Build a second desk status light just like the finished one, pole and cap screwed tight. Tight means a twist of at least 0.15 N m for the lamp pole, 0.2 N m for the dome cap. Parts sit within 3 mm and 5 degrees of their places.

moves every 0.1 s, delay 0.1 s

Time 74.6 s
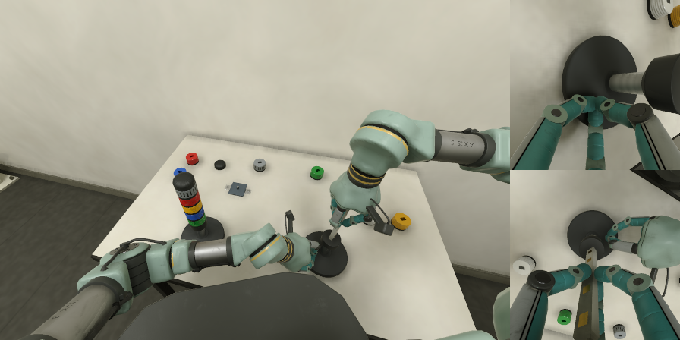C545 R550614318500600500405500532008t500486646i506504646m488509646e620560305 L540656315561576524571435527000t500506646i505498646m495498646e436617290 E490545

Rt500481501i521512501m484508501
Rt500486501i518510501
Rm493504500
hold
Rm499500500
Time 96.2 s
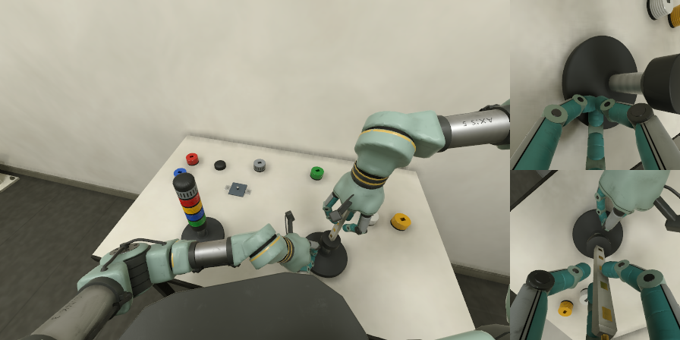C545 R553614318501600500477500597016t500486647i515509647m485509647e619537303 L540656315561576524571435527000t500506646i505498646m495498646e436617290 E490545

Rt500505500i496497500m504498500
Rt500505500i498499500m504498500
Rt500505500i500500499m504497500
R500499499500502500500t500504500m502499500
R499499499500508501500t500509494i485492492m513493492
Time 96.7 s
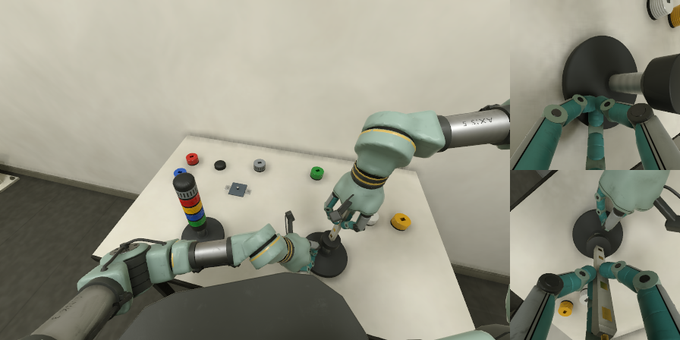C545 R553614318501600500477500597007t500493647i513507647m489506647e619537303 L540656315561576524571435527000t500506646i505498646m495498646e436617290 E490545

R499499499500516501500t500518487i473485482m524487482
R498499499500522500500t500521484i469483477m528484477
R498499499500524500500m528485477
R497498499500524500500t500521485i469488477m529484475
R497498500500524500500t500523483i466490474m532481471
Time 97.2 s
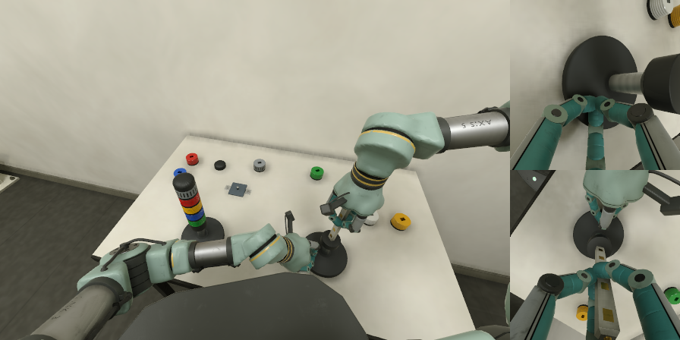C545 R552615318500600500502500600000t500496644i510499644m492506645e619539303 L540656315560576524571435527000t500506646i505498646m495498646e435617290 E490545

R496497500500525500500t500526480i464490470m533478466
R496497500500525500500i463491470
R496497501501524500500i466496474m531475466
R496497501501524500500t500524480i465496473e498499502
R496497502501524500500m531475466
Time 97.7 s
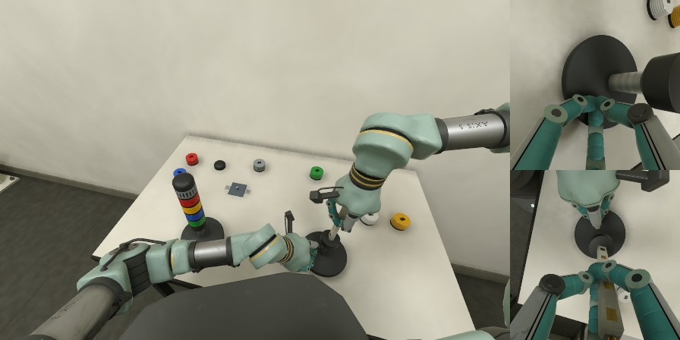C545 R552615318500600499538501593000t500498644i508496643m494507645e618541304 L540656315560576524571435527000t500506646i505498646m495498646e435617290 E490545

R497497502501524500500i464497473
R497497502501524500500t500525480i466489470m530478468
R498498502500524500500m532485470
R499498503500525500500t500494503i499508504m499504503
R499498503500525500500i498507504m500503503
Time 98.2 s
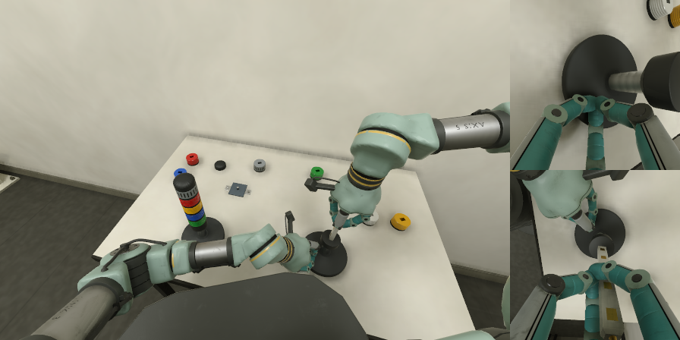C546 R552613317500600499568501573000t500498644i508496643m494501643e618540303 L541655315561576523571435527000t500506646i505499646m495498646e436616291 E490545

R499498503501525500500i497507503m501501502
R499499502501524500500i495504501m504501501
R500500501500524500500t500510495i484497491m514496492
R500499500500524500500t500522486i470489477m528488478
R500499501500525500500t500532476i461483461m538482461
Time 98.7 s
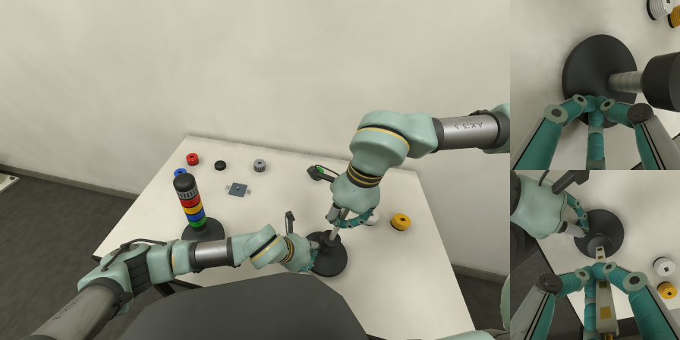C546 R551613318500600499590501544000t500494646i508499646m493500646e619541304 L541655315561576523571435527000t500506646i505499646m495498646e436616291 E490545

R500499501500525500500t500530476m536483463
R500499502500525500500t500530477i463484463m535483464
R501499502500523500500
R501499502500516499500
R501499501500509499500t500529477
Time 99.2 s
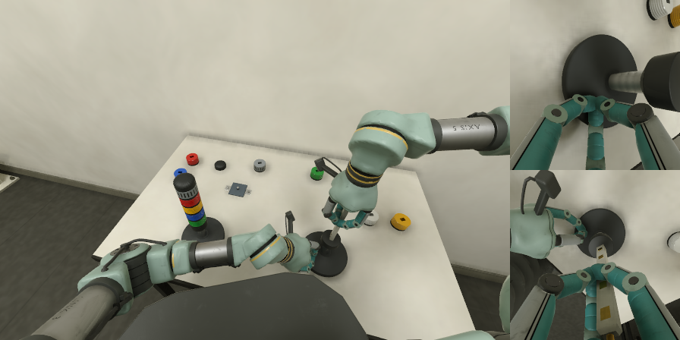C545 R552612318499600499599501512000t500495645i506498645m495500645e620542305 L541654315561576524571435528000t500506646i505499646m495498646e437615289 E490545

hold
R502499500501501500500
hold
hold
Rt500528478i464484464m534483465
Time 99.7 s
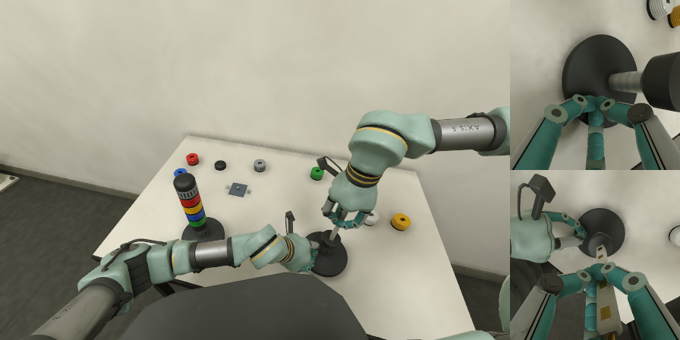C545 R552612318499600499600501507000t500495645i506498645m495500645e620543305 L541654315561576524571435528000t500506646i505499646m495498646e437615289 E490545

Rt500514489i477491480m521490481
Rt500484500i508508498m492507498
Rt500465502i529521502m470520502
R501498500t500468503i532522503m467522503
Rt500475501i530522502m472519502
Ri513512500m487508500
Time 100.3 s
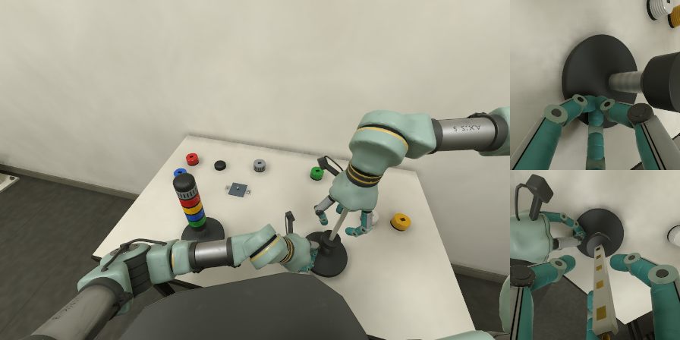C545 R551615319499600499600501506057t500463647i533515647m468518647e619545305 L540656315561576524571435527000t500506646i505499646m495498646e436617290 E490545

Ri503505500m496503500
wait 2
Ri499500500m501499500
R501497500
R503495501
R505493502501500499500
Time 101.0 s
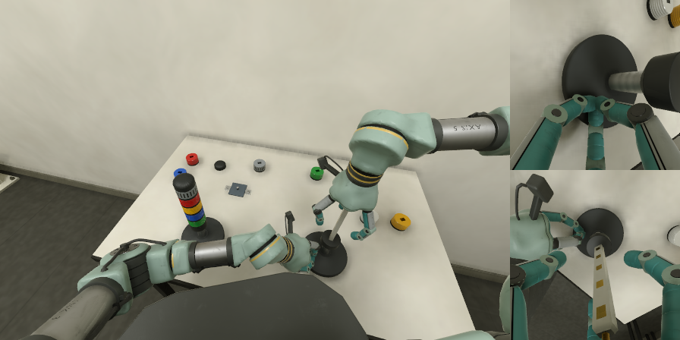C545 R551614319500600499600501506075t500455647i540523647m461522647e619545305 L540656315561576524571435527000t500506646i505499646m495498646e436617290 E490545

R505493502
R504495502
hold
hold
R499499499
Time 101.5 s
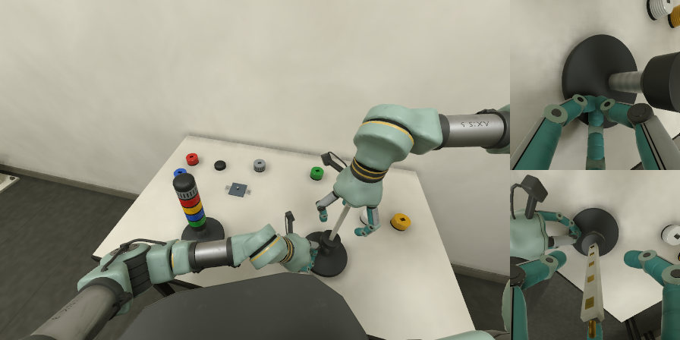C545 R553613320500600500600500506075t500455647i539523647m461522647e620544304 L540656315561576524571435527000t500506646i505499646m495498646e436617290 E490545

hold
Rt500496500i503502500m496502500 L498502498
R499495498t500491500i507504500m492505500 L496497497
R499491498 L492489496
R499485498 L487477494500500501500
R499481498 L482466492500501501500
R499477497e500487497 L476458491500501503500
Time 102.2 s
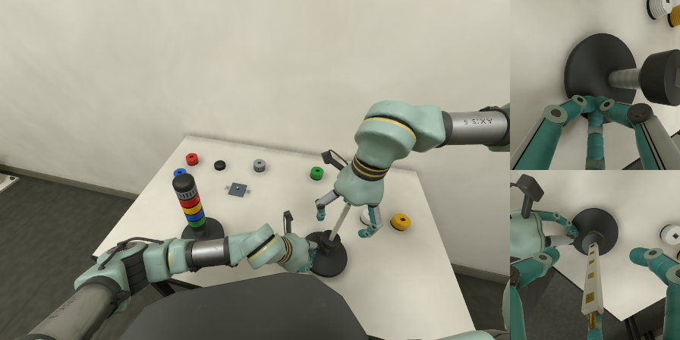C545 R553611320500600500600500506091t500446647i546527647m454527647e620543303 L538654314560577523571436528000t500506646i505498647m495498646e434616291 E490545

R499474498 L471455489499502505500
R499472498500501500500 L468454489499502507500
R499472498500502500500 L466455488498503508500
R499472498500504500500 L465456489498502508500
R499473497500507500500 L465457488498502508500
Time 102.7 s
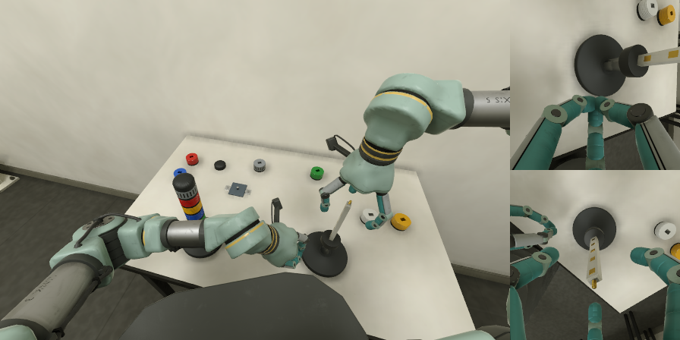C545 R553600320500600500600500506091t500446647i546527647m453527647e620537301 L526636310555581521576441527000t500506646i505498647m495498646e425602299 E490545

R499476498500509500500 L464459488498502509500
R499479498500510500500 L463460488498503509500
R499483499500511500500 L461460489498503509500
R499486500500511500500 L460461489497503509500
R499489500500511500500 L459462490497503509500
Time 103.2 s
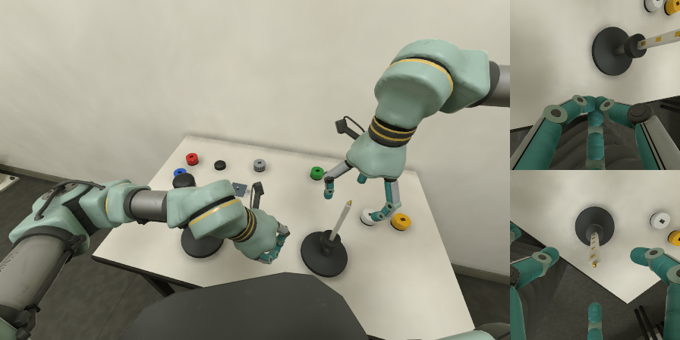C545 R553591319500600500600500493092t500446647i546527647m453527647e620533300 L511619306545587518584452525000t500506646i505498647m495498646e417584305 E490545

R499491499500510500500 L459463490497502509500
R500492499500510500500 L458464490498502509500
R500493499500511500500 L457465488498502509500
R500493499500511500500 L457465488497503509500
R500494500500511500500 L458465488497502509500
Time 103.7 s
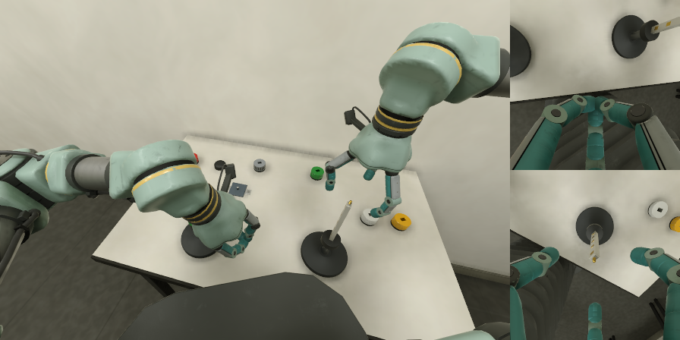C545 R553587319500600500597500477092t500446647i546527647m453527647e620532300 L493603301534593513590464524000t500506646i505498647m495498646e406566305 E490545

R500494500500510500500 L459464488497502509500
R501494501500511500500 L459464487497502509500e475467485
R501494501500511500500 L457465488497503509500
R501494501500511500500 L455468489497503508500
R501495501500510500500 L453472490497502508500
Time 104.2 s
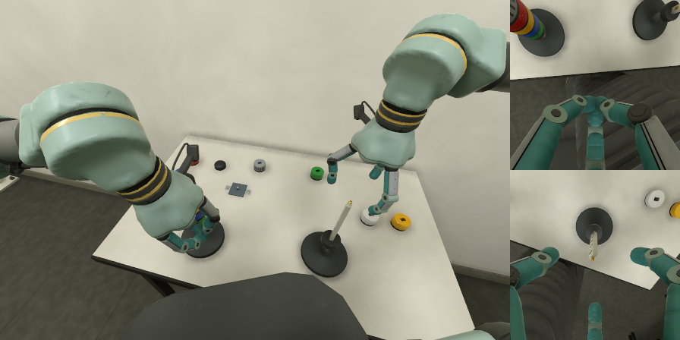C545 R555582320499600500593501462092t500446647i546527647m453527647e622529300 L476586296522597509595477522000t500506646i505498647m495498646e396548298 E490545

R501495501500510499500 L452476489497501507500
R501495502500510499500 L451480489498501507500
R501495502500511500500 L449483488498502506500
R502496503500511500500 L447486490498502506500
R502496503500511500500 L446487491498501505500
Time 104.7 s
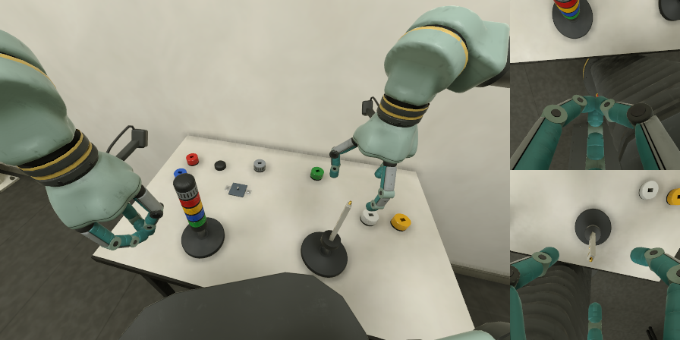C545 R556581321500600500586500448092t500446647i546527647m453527647e622529300 L455576292512599505597487520000t500506646i505498647m495498646e382538284 E490545

R502496503500510500500 L446489492498501505500
R502496503501510500500 L447490491498501505500
R503496503501511500500 L447492492499501505500
R504496503500511500500 L447492493499501504500
R504497503500511500500 L447493493499501504500
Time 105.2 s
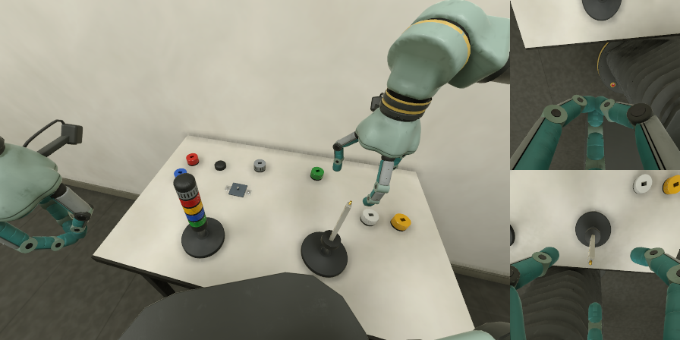C545 R557580323500600500576500435092t500446647i546527647m453527647e622529299 L432572289505600502598495519000t500506646i505498647m495498646e368535262 E490545

R504497504500510500500 L446494494499501504500
R504498504500510500500 L446495494
R504498504500510500500 L445496496499501503500
R504499504500510500500 L448497497
R504499504500509500500 L452497498
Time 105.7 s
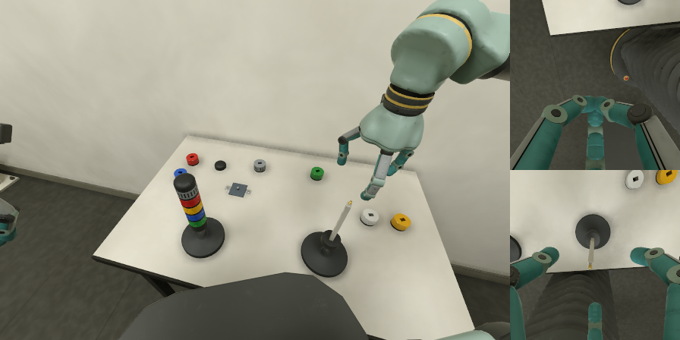C545 R559579325499600500565500424092t500446647i546527647m453527647e623529299 L409570286501600500598499518000t500506646i505498647m495498646e360536241 E490545

R504499504500508500500e499497499 L459497498500500502500
R503499503500507500500 L467497498
L477498498
R501498501500503500500 L485499498
hold
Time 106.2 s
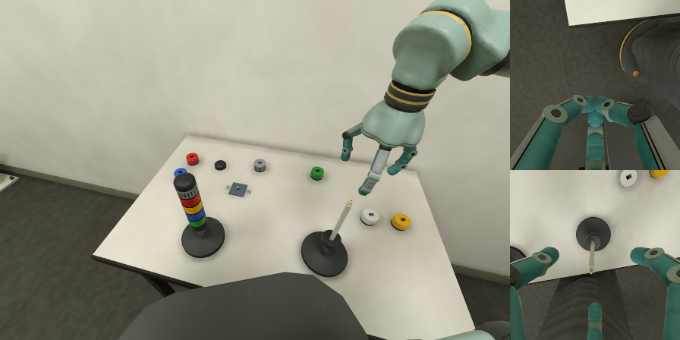C545 R560579326500600500556500417092t500446647i546527647m453527647e623529298 L391569285500600500598500518000t500506646i505498647m495498646e358538230 E490545

hold
hold
L501498499
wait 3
R501499499
R502499498
hold
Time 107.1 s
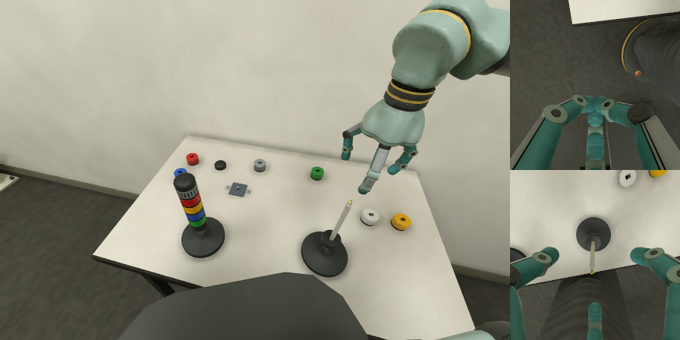C545 R560579327500600500555500417092t500446647i546527647m453527647e623529298 L389569285499600500598501517000t500506646i505498647m495498646e358539229 E490545

hold
R501499499
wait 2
B500500505
B499501519
B499502538
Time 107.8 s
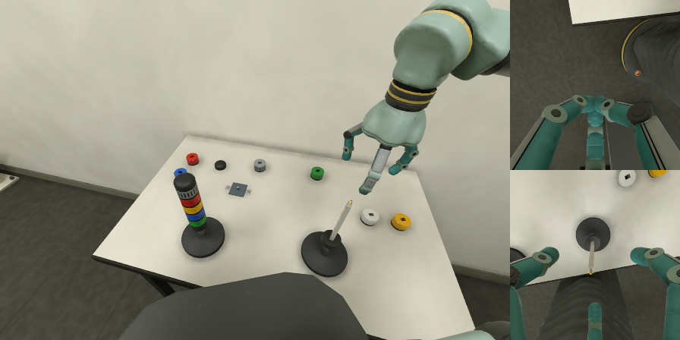C545 R560579327500600500555500417092t500446647i546527647m453527647e623529298 L389569285499600500598501518000t500506646i505498647m495498646e358539229 E490545

B498504554
B498504561
B498504559
B498503549
B499502531
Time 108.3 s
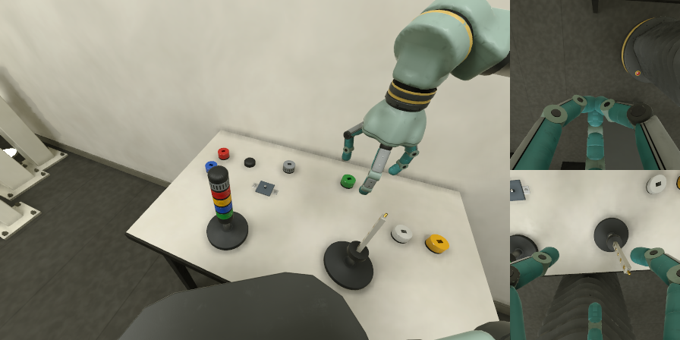C545 R556578324500600500557500418092t500446647i546527647m453527647e620528296 L386568279499600500598501519000t500506646i505498647m495498646e356538222 E490545

hold
L503498500
hold
hold
hold
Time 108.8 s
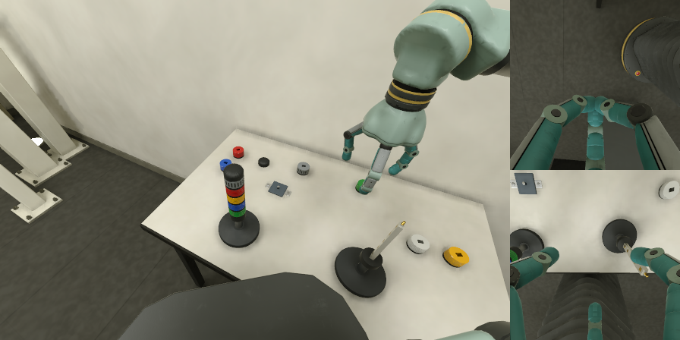C545 R559578323500600500555500416092t500446647i546527647m453527647e621528294 L387568282499600500598501517000t500506646i505498647m495498646e356538226 E490545

hold
R505500504500501500500t500505500i496498500m504497500
R511502512
R519506522500503500500t500501500i499499500m501499500
R524508530500503500500t500508499i489494499m511494499
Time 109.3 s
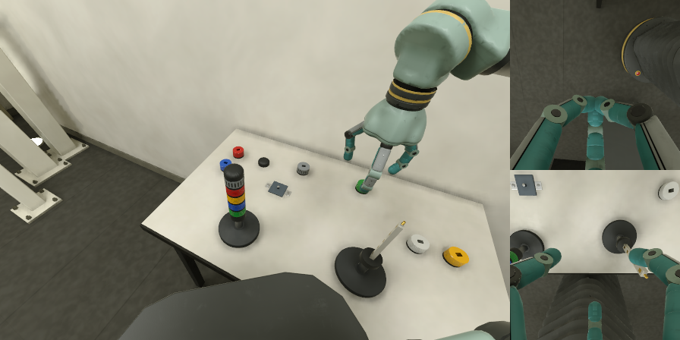C545 R560578324500600500554500416085t500450647i544525647m456525647e622529294 L387568281499600500598501517000t500506646i505498647m495498646e356538225 E490545

R529511536501505500500t500501500i499499500m501500500
R533513540501505500500t500508499i490494499m510495499
R535517541501505499500t500498500i504502500m497502500
R535521541501505499500t500497500
R534524539501505499500
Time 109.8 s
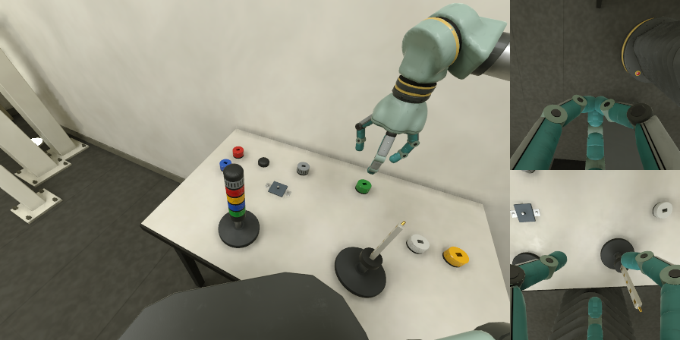C545 R571584340499600500549500413070t500456646i537521646m463521646e623532293 L387568281499600500598501517000t500506646i505498647m495498646e356538225 E490545

R533526538501506500500
R533528536501506500500
R533531535501506500500
R531535533501506499500
R528538531501506499500
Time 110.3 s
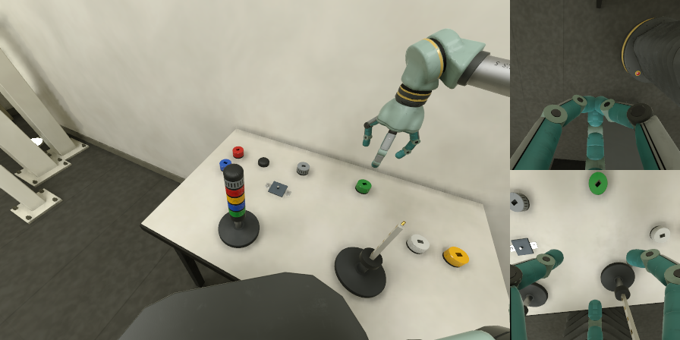C545 R585595356500600500542500409081t500451646i542524646m459524646e622537296 L387568281499600500598501517000t500506646i505498647m495498646e356538225 E490545

R524542529501506500500
R522544527501506500500
R521546525501505500500
R519547523501505500500
R518546520501505500500
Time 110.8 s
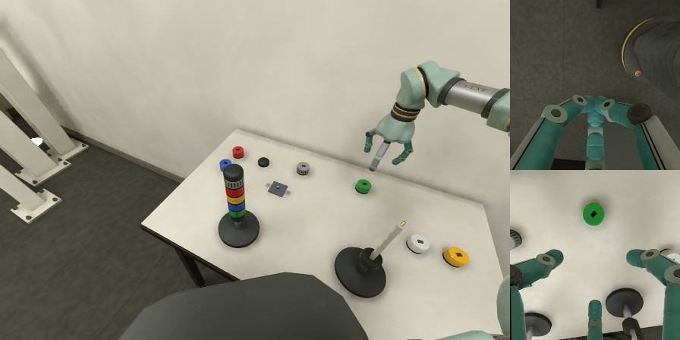C545 R596614369500600500533500406081t500451646i542524646m459524646e617546303 L387568281499600500598501517000t500506646i505498647m495498646e356538225 E490545

R515544517501505500500
R513538513
R509531509501503499500
R506521506
R503513503
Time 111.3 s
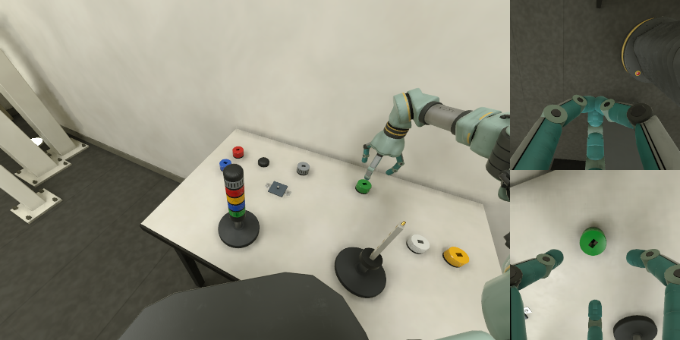C545 R603632377500600500528500404081t500451646i542524646m459524646e610556309 L387568281499600500598501517000t500506646i505498647m495498646e356538225 E490545

R502505501500501500500
hold
R500499499
hold
hold
hold
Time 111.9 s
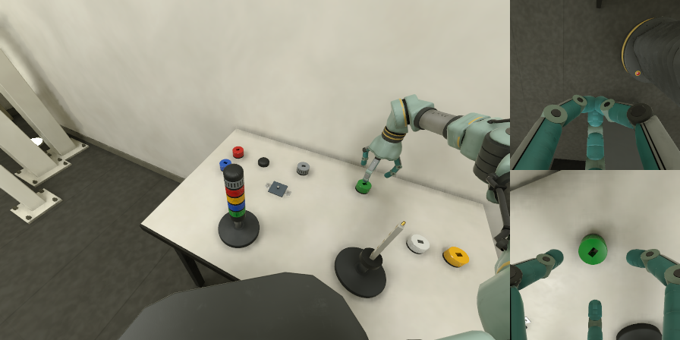C545 R604636378500600500526500403081t500451646i542524646m459524646e608558310 L387568281499600500598501518000t500506646i505498647m495498646e356538225 E490545

hold
hold
R499498499
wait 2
R500503499
R500508499
R500515500
R500520501
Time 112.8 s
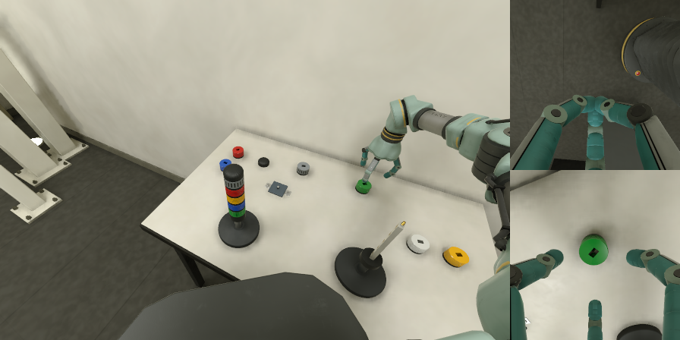C545 R603637378500600500526500403081t500451646i542524646m459524646e608559311 L387568281499600500598501517000t500506646i505498647m495498646e356538225 E490545

R501525500
R501528500
R501528500
R500526500
R500521500
